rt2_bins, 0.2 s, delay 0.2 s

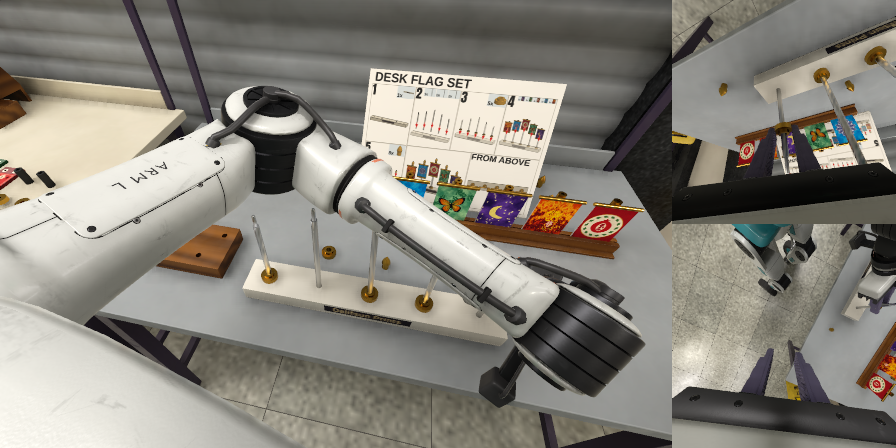R 300 -361 338, 0 1 -100, 87 50 0, 38. L 478 -89 149, 70 -2 -72, 3 100 0, 29. Base. Head 25 48. Camera 142 33 560, 61 28 -74, 42 -91 0

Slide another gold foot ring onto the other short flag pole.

0 128 128 128 128 128 128 179 128 127 124 128 128 128 253 128 128 128 128 128
